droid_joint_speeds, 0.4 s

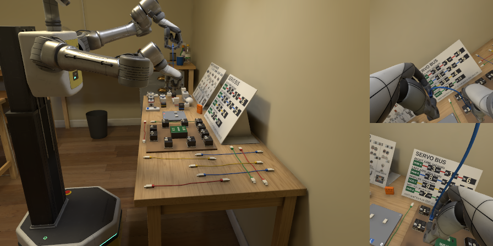R joints 73 48 -72 128 45 -79 109, 595 -14 980, -2 33 -94, 100 -8 -5, 0, tips 18 39 122, 19 62 123, 7 47 74, -11 44 66. L joints 95 47 -59 120 72 -101 88, 598 40 1179, 0 1 -100, -100 1 0, 0, tips 18 -40 122, 19 -63 123, 7 -49 68, -12 -46 60. Torso joints 680. Base. Camera 483 -1322 1285, 12 93 -35, 99 -13 1

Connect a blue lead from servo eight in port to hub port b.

[-0.02, 0.03, 0.01, 0.01, 0.00, 0.02, -0.02, 1.00, 0.000, 0.000, 0.000, 0.000, 0.000, 0.000, 0.000, 0.000, -0.010, 0.000, 0.003, -0.012, -0.01, -0.02, 0.00, 0.00, -0.02, 0.01, 0.02, 1.00, 0.000, 0.000, 0.000, 0.000, 0.000, 0.000, 0.000, 0.000, 0.000, 0.000, 0.000, 0.000, 0.000, 0.000, 0.000, 0.000]
